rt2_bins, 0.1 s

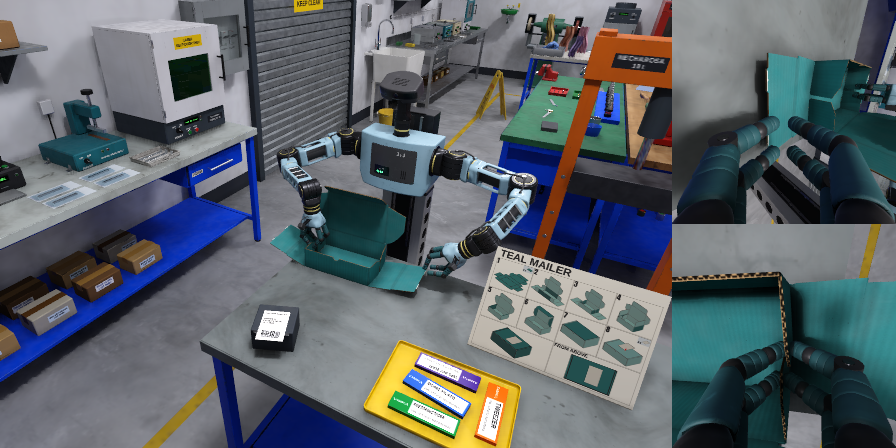R 503 -120 54, -1 12 -99, 5 -99 -12, 0, tips 19 -2 128, 19 12 128, -19 6 126, -19 -8 129. L 459 306 85, 6 -71 -70, 8 -70 71, 8, tips 18 12 131, 19 -12 131, -19 -12 131, -19 11 131. Base. Camera 1651 611 950, -75 -42 -51, -50 86 2

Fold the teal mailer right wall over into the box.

0 128 128 128 128 128 128 255 128 128 128 128 128 128 128 128 128 128 128 128 127 129 127 126 127 127 255 128 127 128 128 129 128 128 129 128 128 128 128 128 128 128
